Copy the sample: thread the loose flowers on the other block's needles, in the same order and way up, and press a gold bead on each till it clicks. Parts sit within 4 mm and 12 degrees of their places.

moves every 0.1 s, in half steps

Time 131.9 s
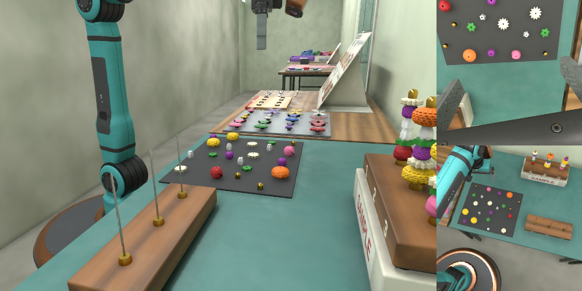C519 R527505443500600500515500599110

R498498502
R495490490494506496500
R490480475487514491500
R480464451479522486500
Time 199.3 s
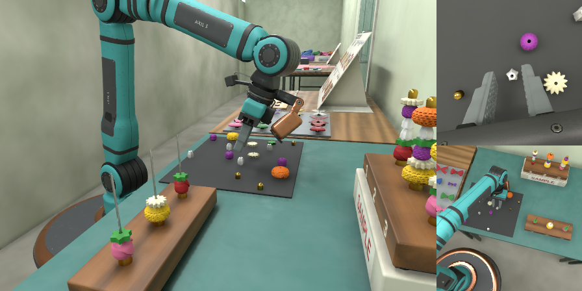C519 R512563429464593511530500595029

hold
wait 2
R500510500
R500522498
R500534498
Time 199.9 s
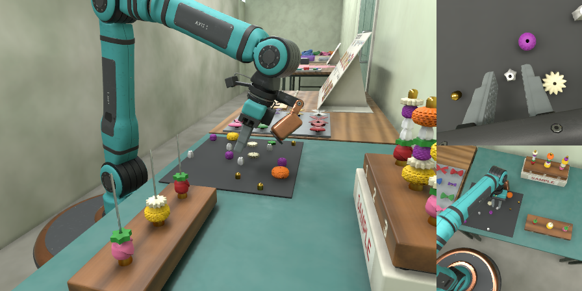C519 R512565429464593512530500595029

R500536498
R500532500
R500524502498500500497
R500516502498500500496
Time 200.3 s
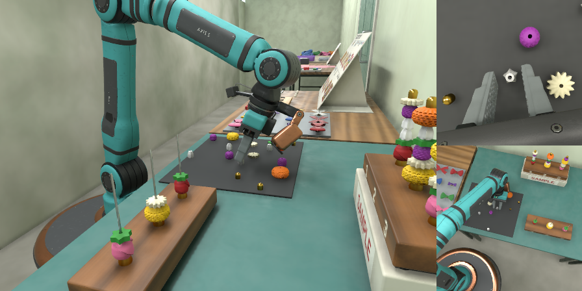C519 R512570429464593512531500595027

R498510502
R498504502500500500497
hold
hold
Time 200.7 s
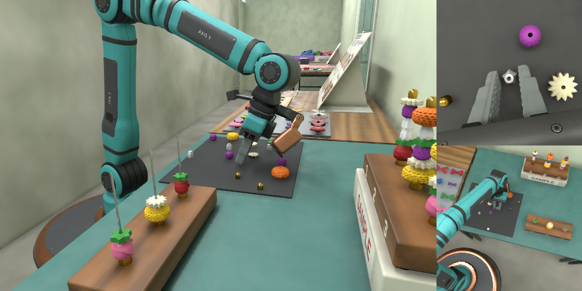C519 R512572429464593511531500595022

R498498502500500498497
hold
R498498502500500500497
hold
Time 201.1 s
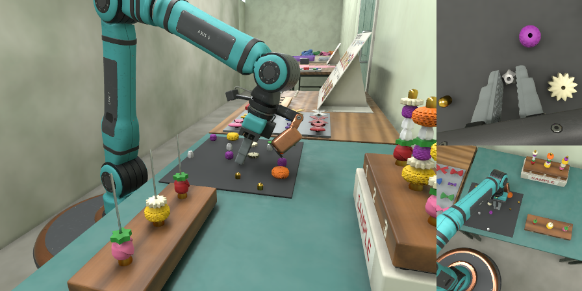C519 R512572429465593511531500595017

hold
hold
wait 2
R498472502500500498497
R498444498
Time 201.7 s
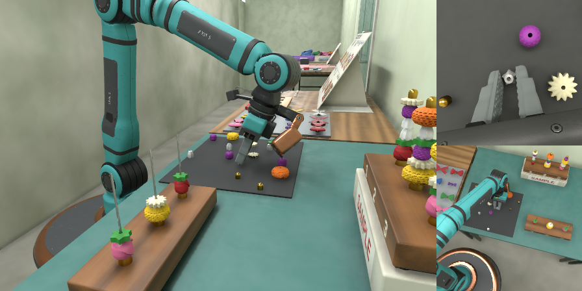C519 R512572429464593512531500595016

R491412485
R481394467
R469396440
R458404419
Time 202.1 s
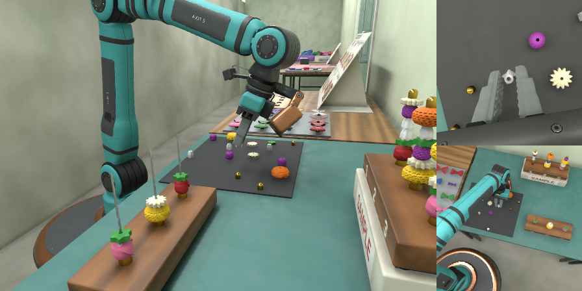C519 R510557425465593511530500595016

R450416401
R446420396
R446422392
R444424392
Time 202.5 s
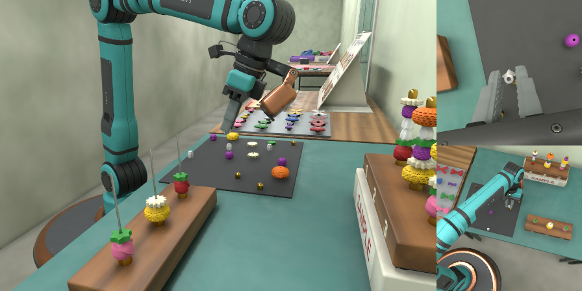C519 R503544408465593512531499595016

R444430390
R443438388
R443450388
R444464392
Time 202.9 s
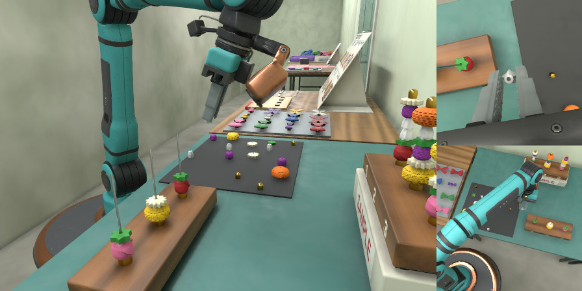C519 R495535393465593512531499595016

R451480405
R460490427
R474496454
R486498477
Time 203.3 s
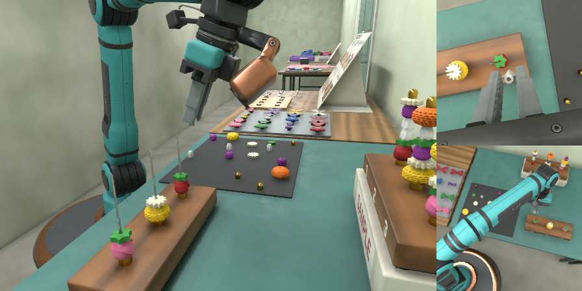C519 R488532377465593512531499595016

hold
hold
hold
hold
R488498499
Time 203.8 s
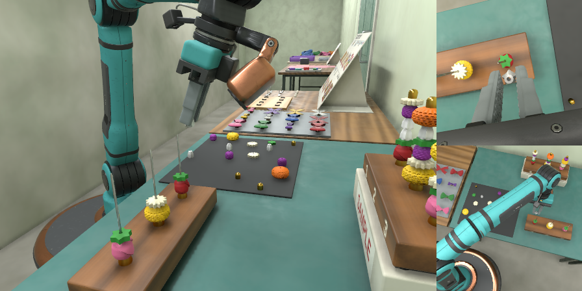C519 R487532376465593511531500595016

R478500496
R469502494
R469504494
R478506496
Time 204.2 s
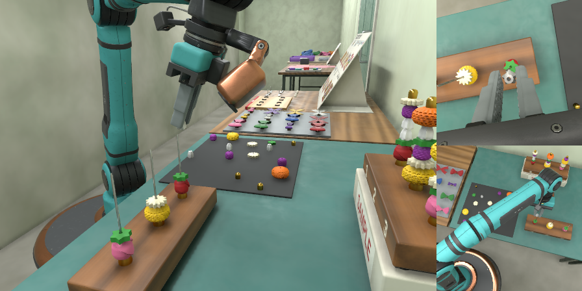C519 R483532375465593512531500595016

R486508497
R492510501
R496514502
R498522502
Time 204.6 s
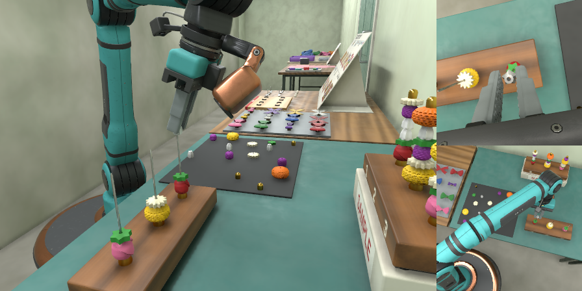C519 R482534374465593512531500595016

R498532502
R498548502
R498562502
R498568502
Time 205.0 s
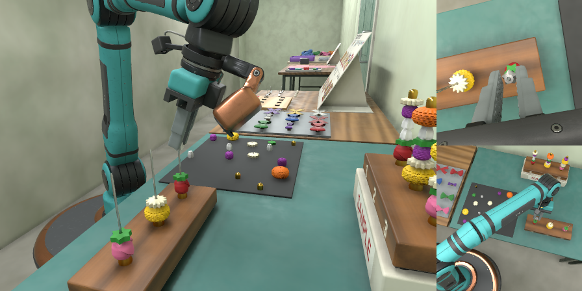C519 R482543374465593512531500595016

R498566502
R498554502
R498540502
R498524502
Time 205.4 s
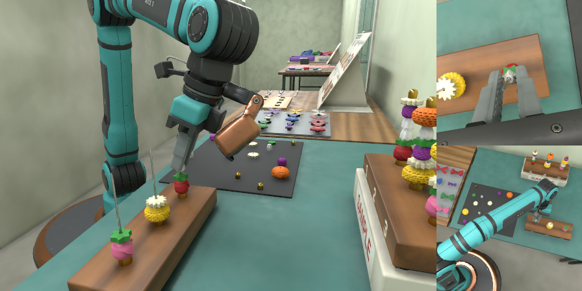C519 R482551374465593512531500595016

R498512502500500500513
R498504502
hold
hold
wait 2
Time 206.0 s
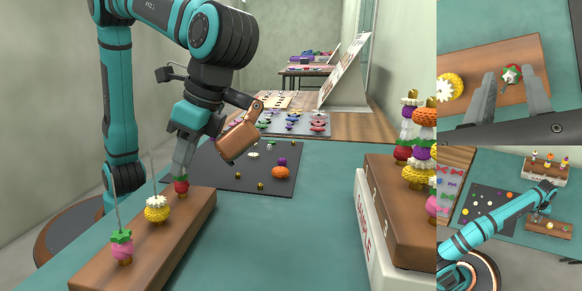C519 R482553374465593512531500595029

R524490496
R548484494
R573486517
R580492550
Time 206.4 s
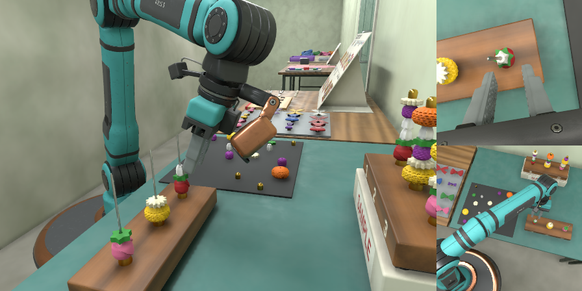C519 R489552374464593512531500595029

R567504591
R547512619498500500504
R530520634
R523522641
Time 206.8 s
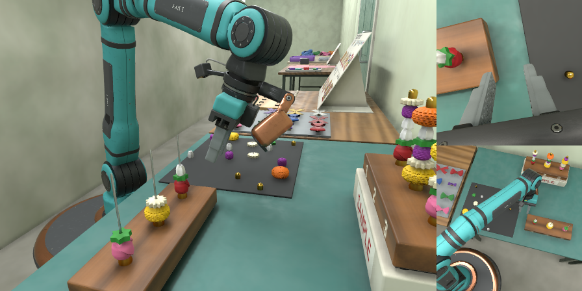C519 R497553389464593511530501595033

R523526641
R523526643
R523526643
R521526643
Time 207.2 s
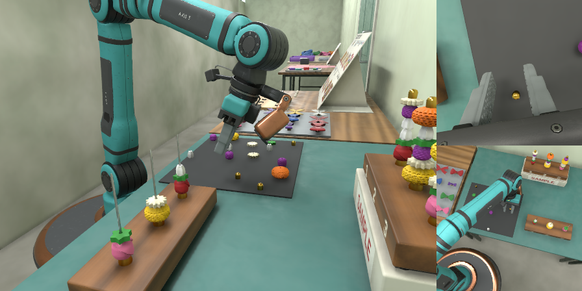C519 R501558415464593510530501595033

R521524639
R520522631
R516518611
R512514585
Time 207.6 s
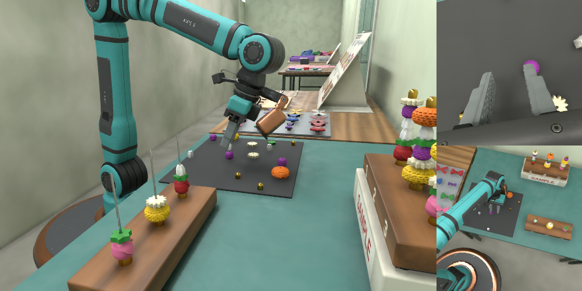C519 R504562434464593510530501595033

R508508556
R504504532
hold
hold
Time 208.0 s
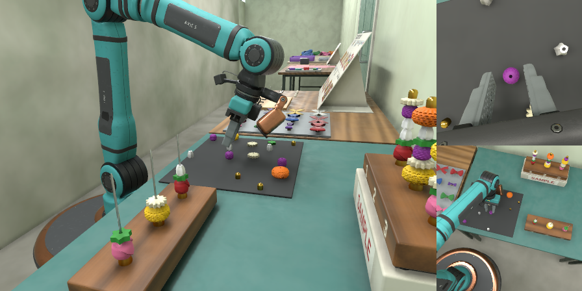C519 R505563440464593511531501595033

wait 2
R500510500
R500522498
R500534498
R500536498
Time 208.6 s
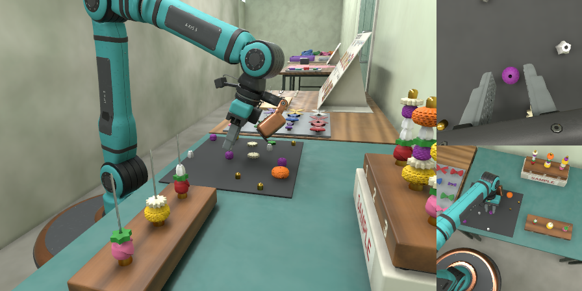C519 R505566439464593511531501595033

R498532500
R498524502500500500497
R498516502500500500509
R500510502500500500497
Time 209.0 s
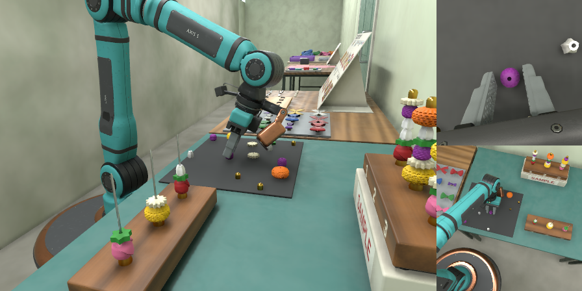C519 R505571439464593511531500595032

hold
hold
R498500502500500500497
R498498502
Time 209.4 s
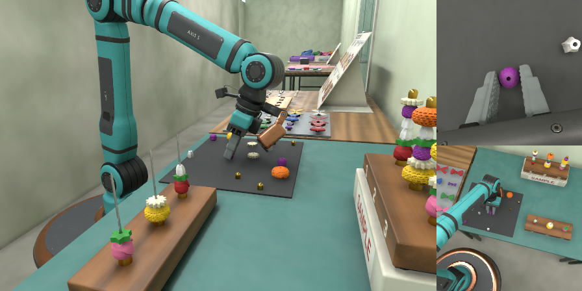C519 R505572439464593511531500595025

R498498502500500500497
hold
R498498502500500498497
hold
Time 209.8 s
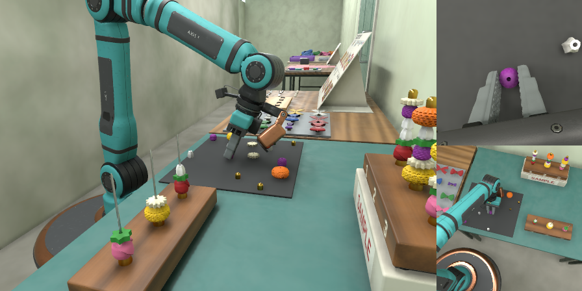C519 R505572439464593511531500595021

hold
R498498500500500500496
R498498500500500500509
hold
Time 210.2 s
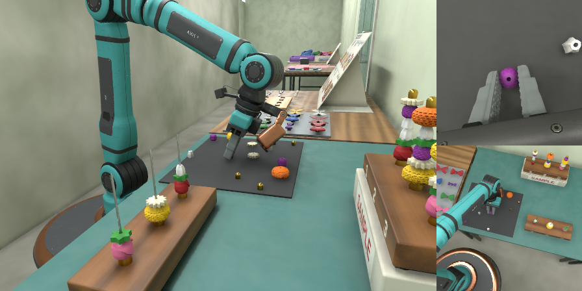C519 R505572439464593511531500595021

hold
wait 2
R500470502500500500507
R498442498
R493410481
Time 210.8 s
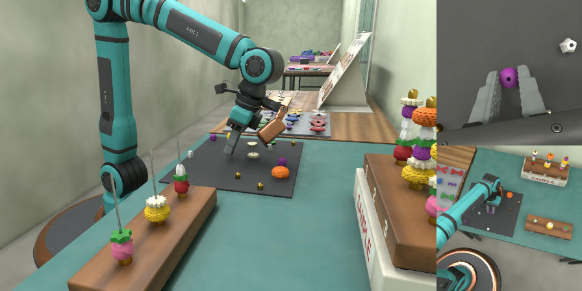C519 R505567439464593511531500595021

R483396455
R474402422
R466416396
R461430381
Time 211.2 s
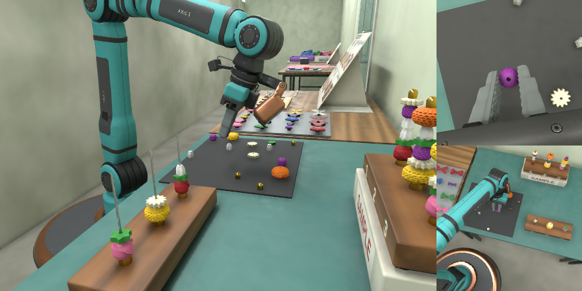C519 R502553427465593512531499595021

R458436373
R458436371
R458438371
R458438371
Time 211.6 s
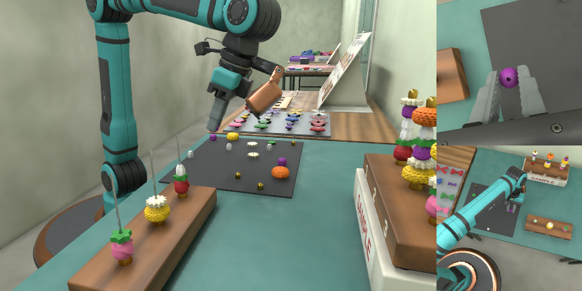C519 R496543406465593512531499595021

R458440371
R456442369
R456448369
R456456365
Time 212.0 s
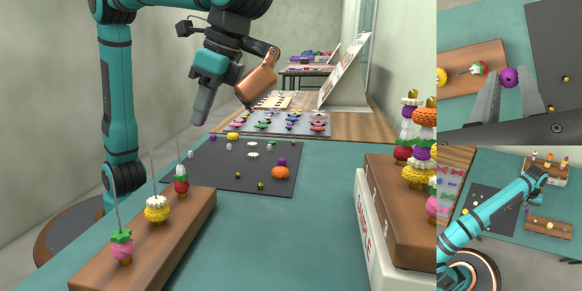C519 R489534385465593512531499595021

R456466363
R456478363
R458488371
R464494390
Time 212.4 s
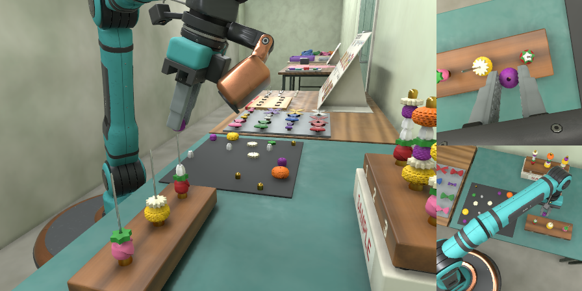C519 R483531363465593512531499595021

R472498416
R480498447
R488498473
hold
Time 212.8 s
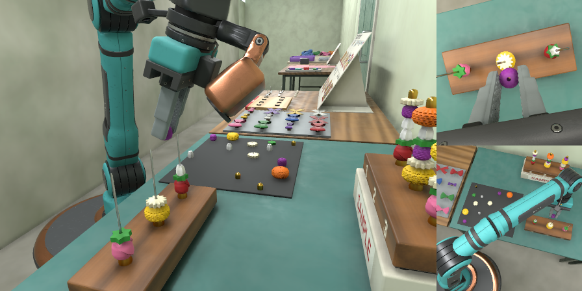C519 R480531354465593512531500595021

hold
hold
hold
R488500499
R478500496
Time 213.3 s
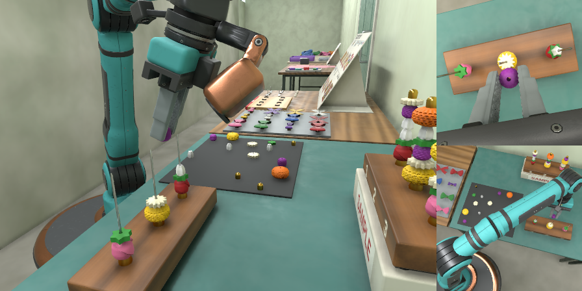C519 R479531354464593511531500595021

R469504494
R472504496
R480508498
R486508499
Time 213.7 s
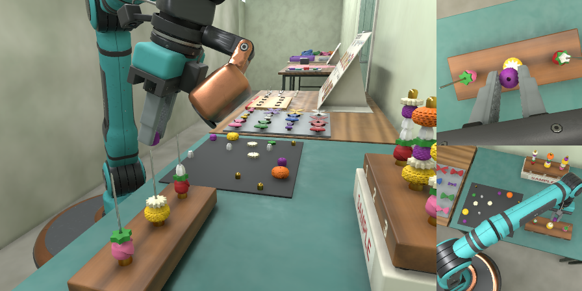C519 R475532353464593512531500595021

R492510501
R496512500
R498522502
R498534502
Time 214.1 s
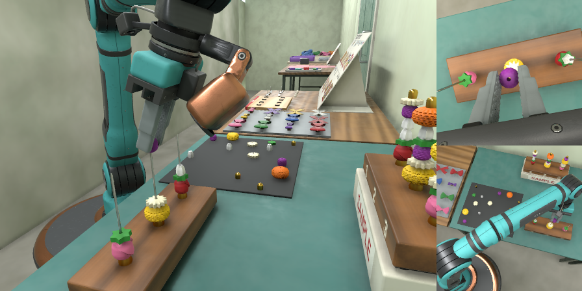C519 R475535352464593511531500595021

R498552502
R498564502
R498572502
R498570502
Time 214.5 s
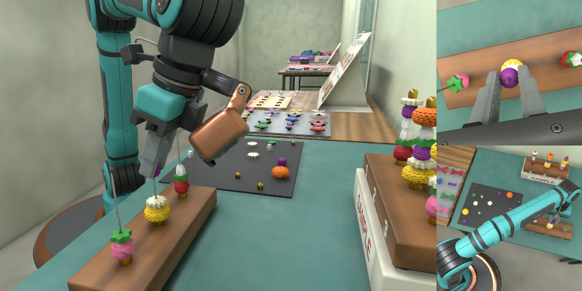C519 R475546352464593512531500595021

R498558502
R498542502
R498526502
R500512502500500500515
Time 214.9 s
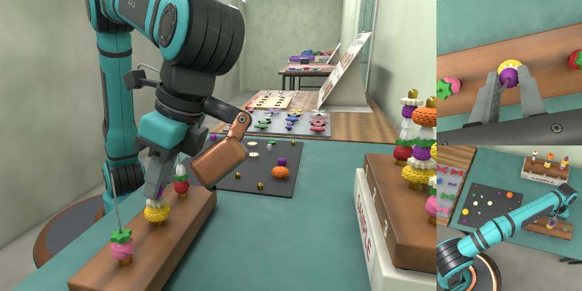C519 R475553352464593512531500595021

R500504502500500500512
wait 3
R498496502
hold
hold
R524490494
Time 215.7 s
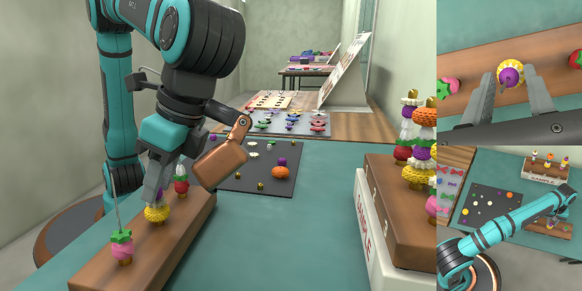C519 R475553352464593512531500595033

R552484494
R581482516
R592488549
R585498592
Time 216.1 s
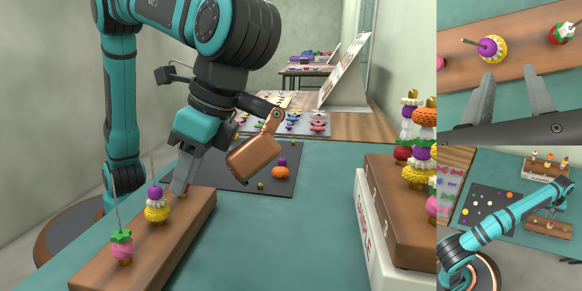C519 R487551356464593512531500595033

R569506619498500500510
R556514636
R551516641
R551518643
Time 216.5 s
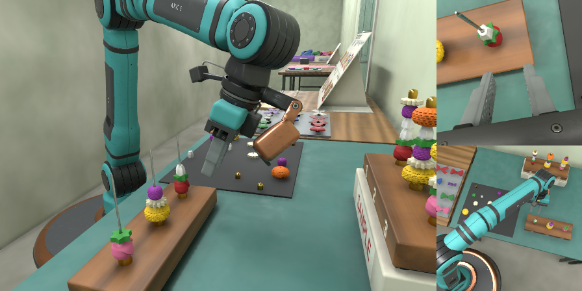C519 R497554376463592511530501595035

R551518643502500498500
R553518642
R553518642
R553518642
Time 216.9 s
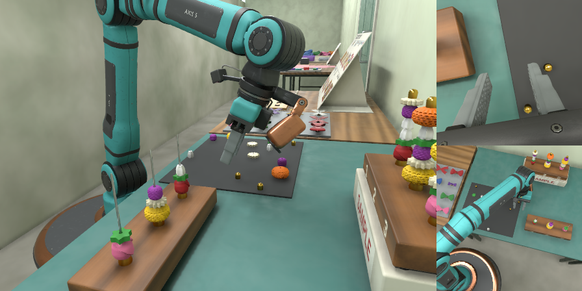C519 R505557399464593511530501595043

R553518644
R553518644
R553518642
R553516638
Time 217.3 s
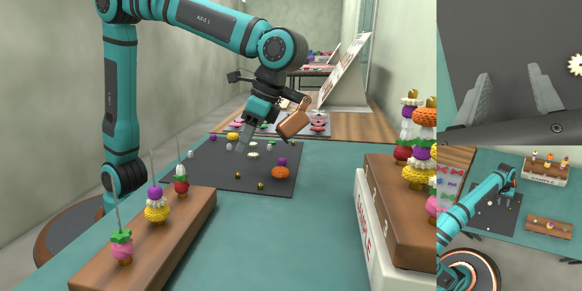C519 R514560421464593511530501595043

R550516633
R541514613
R533510588
R520506555
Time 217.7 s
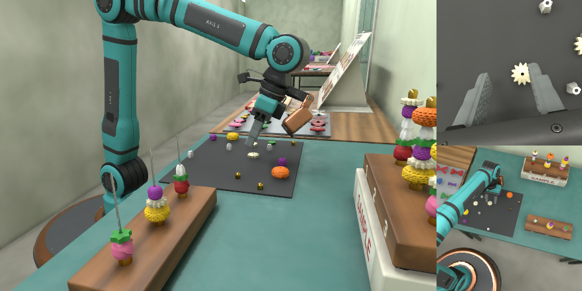C519 R520563438464593511530501595043

R510502531
hold
R500498506
hold
hold
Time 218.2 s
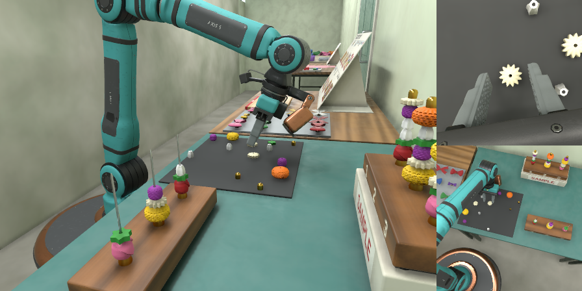C519 R521563441464593511530500595043

hold
R498512500
R496524498
R496536498
R498538498
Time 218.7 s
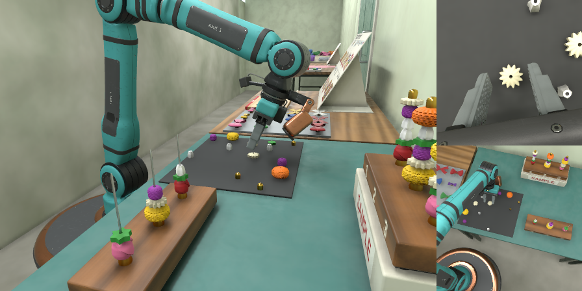C519 R521566441464593512531500595043

R498534500
R498526502498500500497
R498516502498500500509
R498510502500500500497
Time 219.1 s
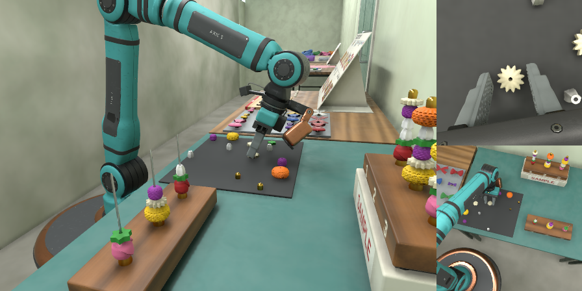C519 R521572440464593511531500595041

hold
hold
hold
R500498502498500500497
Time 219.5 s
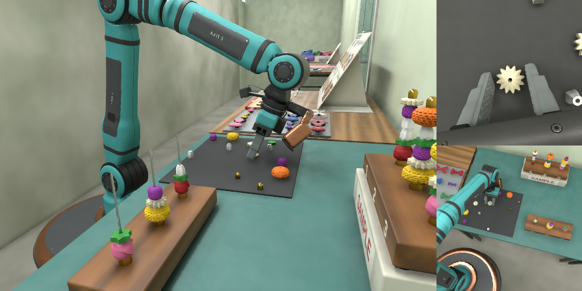C519 R521572440464593512531500595037

hold
R500498502500500500497
R498498502
R498498502500500498497
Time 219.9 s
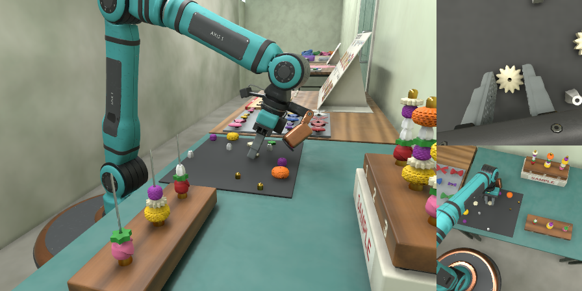C519 R521573440464593511531500595031

hold
hold
R498498502500500500496
R498498502500500500509
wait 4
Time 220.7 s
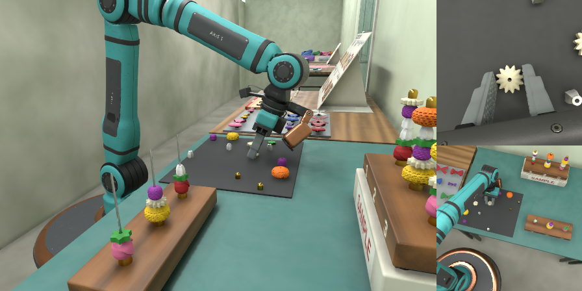C519 R521573440464593511531500595030

R498470502500500500507
R496440496
R486410475
R474400448
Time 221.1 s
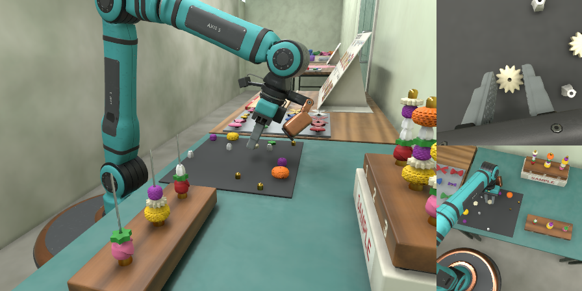C519 R520564439465593511531500595030

R459414415
R450432389
R442448376
R438456368
